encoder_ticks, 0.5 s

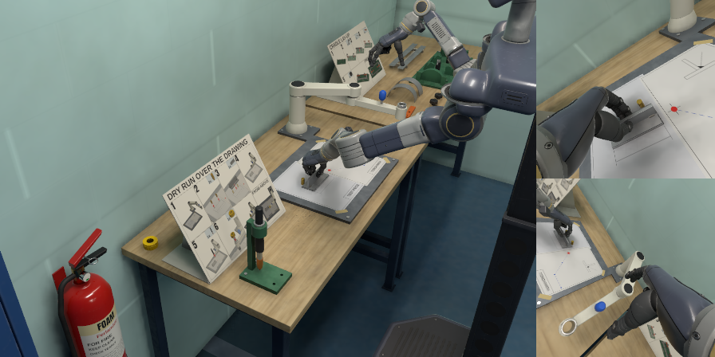R joints 60 62 -31 72 63 -99 -42, 517 -454 344, 1 0 -100, 87 50 1, 96, tips 15 -12 123, 24 105 124, 6 106 125, -10 40 66, -21 39 60. L joints 6 59 -102 53 29 -40 86, 593 -32 47, 1 -17 -98, -100 1 -2, 1, tips 14 -38 123, 23 -55 124, 6 -55 125, -10 -44 55, -22 -41 51. Torso joints 766. Base. Camera -137 1501 1161, 43 -71 -56, -85 -52 0
2733,2750,1692,2863,2767,927,1567,96,15,-12,123,24,105,124,6,106,125,-10,40,66,-21,39,60,2114,2723,883,2657,2373,1592,3023,1,14,-38,123,23,-55,124,6,-55,125,-10,-44,55,-22,-41,51,766,0,0,2048

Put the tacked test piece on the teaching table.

2743,2672,1672,2864,2733,981,1517,56,15,12,124,24,77,125,6,82,125,-10,40,66,-21,39,60,2155,2768,886,2749,2403,1532,3008,12,14,-31,124,23,-62,125,6,-62,125,-10,-43,56,-22,-41,51,766,0,0,2048
